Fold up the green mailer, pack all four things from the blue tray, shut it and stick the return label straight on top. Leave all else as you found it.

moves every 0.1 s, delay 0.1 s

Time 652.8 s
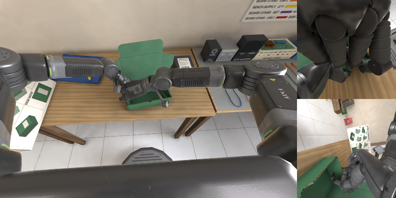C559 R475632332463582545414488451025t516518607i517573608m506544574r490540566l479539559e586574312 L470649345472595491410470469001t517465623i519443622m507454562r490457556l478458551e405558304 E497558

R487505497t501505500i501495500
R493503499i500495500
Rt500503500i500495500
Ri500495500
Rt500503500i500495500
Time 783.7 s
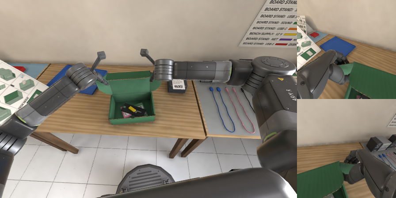C553 R508612371462588527559500581034t515522624i521571625m505571625r488573621l473574609e589563317 L442612363532588534574499433034t515478624i522428625m504429625r488427622l472426609e392591275 E491551

R506499500503490505500r500499500 L494500498503510495500
R510500500504485508500 L490501497505516493500
R511499500504483509500 L488501497506518492500
R510500500503482510500 L488499498506518491500
R510500501504482510500 L488500499506518491500e480490476
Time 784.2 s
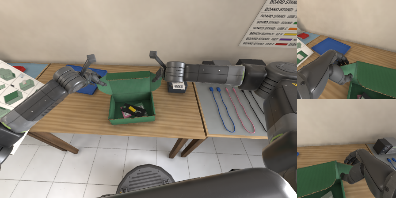C553 R511612371448582522541501591034t515522624i521571625m505571625r488572621l473574609e602564309 L440613363547582531558497419034t515478624i521428625m504429625r488428622l472426609e383590264 E491551

R511501502504483510500 L489500499506518491500
R511501501504483510500e523497481 L489500499506518492500
R508501500503486508500 L491499500505514493500
R504499500
hold
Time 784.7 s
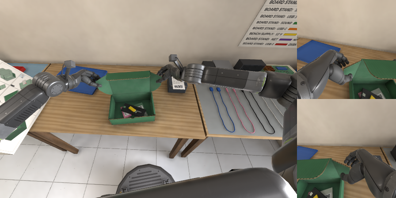C553 R515612371432572510514500599034t515522624i521571625m505571625r488572621l473574609e612564302 L435613363565572522533499406034t515478624i521428625m504429625r488428622l472426609e377586257 E491551

R500498499
hold
hold
hold
R500499497t500504500i500496500m499496500r500495500l500496500 L501499497t500496500i500505500m500505500r500505500l500506500
R500499496
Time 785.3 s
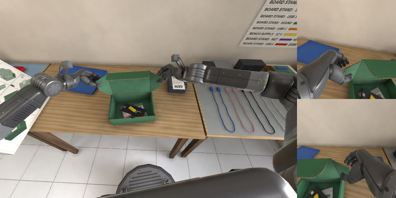C553 R515612371431572510514500599034t515522624i521571625m504571625r488572621l473574609e612564302 L435613363566572522533499406034t515478624i521428625m504429625r488428622l472426609e377586257 E491551

Rt500504500i500496500m500495500r500495500l500496500 L501499497t500496500i500505500m500505500r500505500l500505500
R501499498t500504500i500496500m500495500r500495500l500495500 Lt500496500i500505500m500505500r500505500l500505500
Ri500496500m500495500r500495500l500495500 Lt500496500i500505500m500505500r500505500l500505500
Rt500503500i500496500m500495500r500495500l500494500 Lt500496500i500505500m500505500r500505500l500505500
Rt500504500i500496500m500495500r500495500l500494500 Lt500496500i500506500m500506500r500505500l501505500
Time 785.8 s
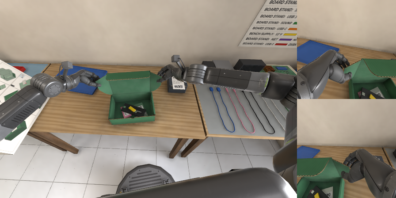C553 R515612370431572510514500599020t515528624i521564625m504563625r488563621l472566610e612564301 L436613362565572522533499406019t515471624i521437626m504438626r488437622l472436609e377586257 E491551

Ri500496500m500495500r500495500l500494500 Lt500496500i500506500m500505500r500505500l501505500
Rt500504500i500496500m500495500r500495500l500494500 Lt500496500i500506500m500506500r500505500l500505500
Rt500504500i500495500m500495500r500495500l500494500 Lt500496500i500506500m500506500r500506500l500504500
Rt500504500i500495500m500495500r500495500l500494500 Lt500496500i499506500m500506500r500506500l500504500
Rt500504500i500495500m500495500r500495500 Lt499496500i499501499r500505500l500505500
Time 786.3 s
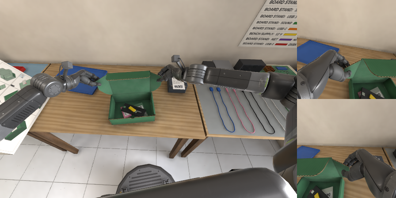C553 R515612370431572510514500599006t515534624i521557625m504554625r488554622l472555610e612564301 L436613362565572522533499406003t516464624i521446626m504447626r488446622l472444609e377586257 E491551

Rt500504500i500495500m500496500 Lt499496500
Rt500504500i500495500m500500499 Lt500497499i500504499m500502499r500504500l500505500
Rt500501500i500497500m500499500r500499500 Lt501491497i500508498m500504498r500504500l500504500
Rt500506498i499497498m500497499r500496500l501496500 Lt502486494i499511497m501506497
Rt501513495i499494496m501495498 Lt502484494i499510496
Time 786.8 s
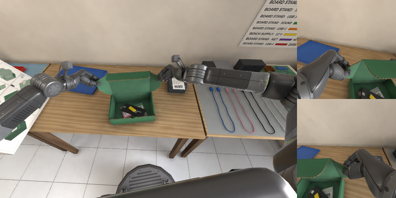C553 R515612370431572510514500599001t515537625i521553626m504552626r488551622l472553610e612564301 L436613362565572522533499406000t515463624i521448626m504449626r487452622l472450609e377586257 E491551

Rt502517493i499492496m501495497 Lt502483494i499511496m501506497
Rr501497499 Lr501503498
Rm500495498
Lr500502499
Rt501515495
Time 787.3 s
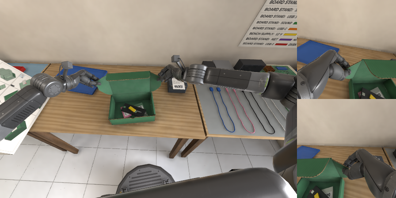C553 R515612370431572510514500599000t516539624i521552625m504551625r488548622l473549610e612564301 L436613362565572522533499406000t516462624i521449626m505450626r488453621l472451609e377586257 E491551

hold
hold
R501498500
hold
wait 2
R498499494500506501500 L503500494500494500500
